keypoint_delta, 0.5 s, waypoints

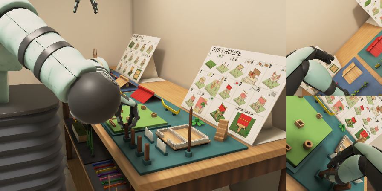R -52 325 783, 0 100 0, 92 0 40, 7, tips 13 29 105, 18 48 106, 4 49 105. L -270 -22 1324, 0 100 0, -91 0 -41, 81, tips 13 10 103, 18 -89 104, 3 -90 105. Base. Camera 388, 0 28 96, 100 0 0

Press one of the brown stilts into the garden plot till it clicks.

R500500500507500503493500497t505537478i498478489m500485491 L500500500 B500500500
